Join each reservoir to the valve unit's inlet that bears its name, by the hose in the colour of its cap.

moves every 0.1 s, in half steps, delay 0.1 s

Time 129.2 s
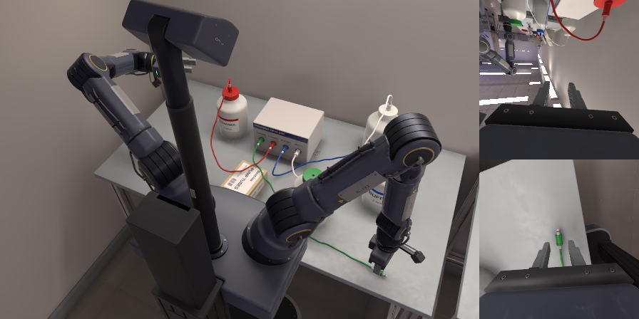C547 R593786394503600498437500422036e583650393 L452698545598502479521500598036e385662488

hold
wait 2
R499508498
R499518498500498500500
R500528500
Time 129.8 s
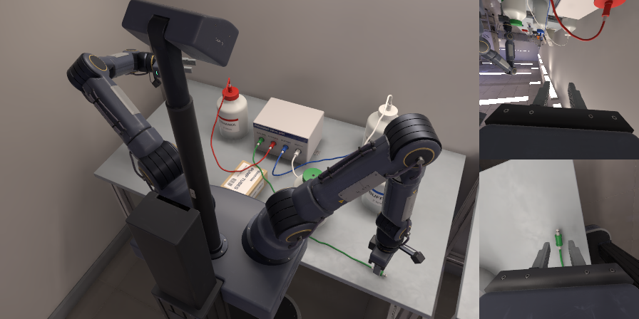C547 R593787394503600498437500422036e584651393 L452698545598502479521500598036e385662488

R500534500500498500500
R501530497500498500500
R498522497500498500500
R499512498
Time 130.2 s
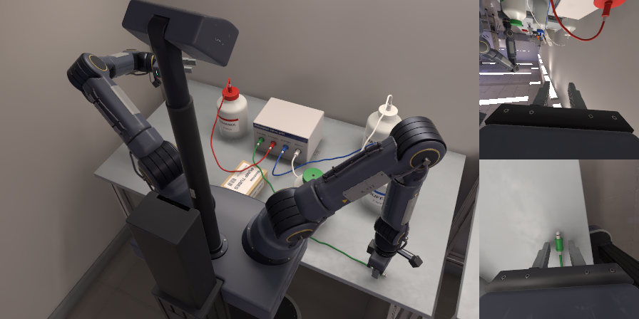C547 R593794394503600498438500421036e589657397 L452698545598502479521500598036e385662488

R500506500
hold
hold
R499500498
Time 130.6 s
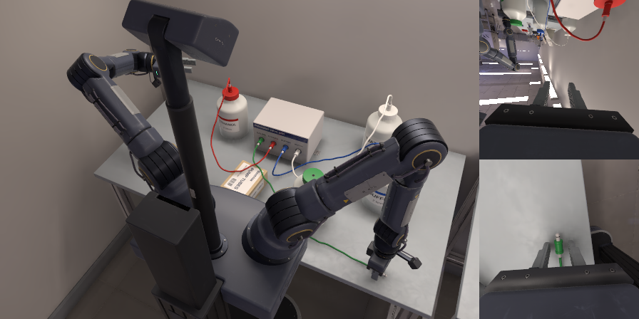C547 R593795394503600498439500421036e591659398 L452698545598502479521500598036e385662488

hold
R499500498500500500464
hold
hold
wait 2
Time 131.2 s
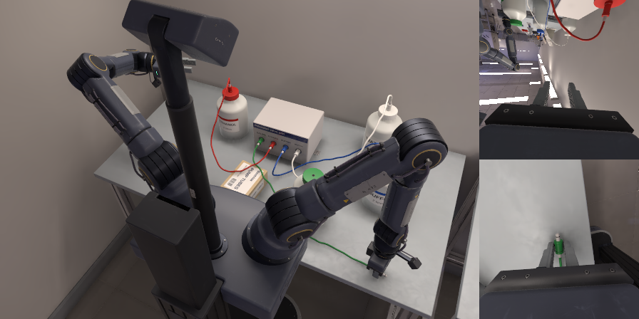C547 R593795394503600498438500421016e591659399 L452698545598502479521500598036e385662488

hold
R499498498 L500494496
R499488498 L499480494
R501476497 L498464492
